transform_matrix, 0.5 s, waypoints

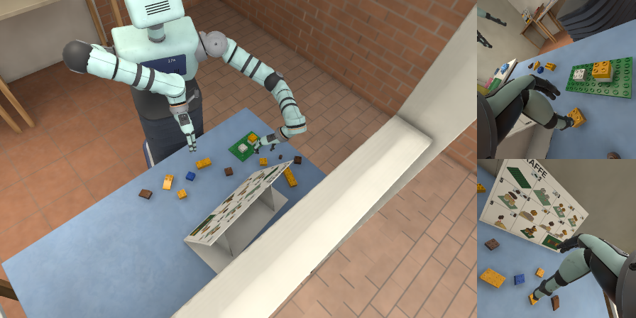R 484 3 246, 0 0 -100, 100 0 0, 81, tips 13 -10 103, 18 89 104, 3 89 105. L 524 314 87, -1 0 -100, 23 97 -1, 48, tips 13 -8 105, 18 -69 105, 4 -70 105. Camera 1169 -124 1156, -50 24 -83, 36 93 6
right matrix: 0.002 1.000 -0.001 0.484 1.000 -0.002 -0.002 0.003 -0.002 -0.001 -1.000 0.246; gripper: 0.081; thumb: 0.013 -0.010 0.103; index: 0.018 0.089 0.104; middle: 0.003 0.089 0.105
left matrix: -0.974 0.227 -0.007 0.524 0.227 0.974 -0.005 0.314 0.006 -0.006 -1.000 0.087; gripper: 0.048; thumb: 0.013 -0.008 0.105; index: 0.018 -0.069 0.105; middle: 0.004 -0.070 0.105

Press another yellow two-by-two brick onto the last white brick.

right matrix: 0.002 1.000 -0.001 0.484 1.000 -0.002 0.000 0.003 0.000 -0.001 -1.000 0.246
left matrix: -0.961 0.278 0.002 0.535 0.278 0.961 0.000 0.314 -0.002 0.000 -1.000 0.046; gripper: 0.049
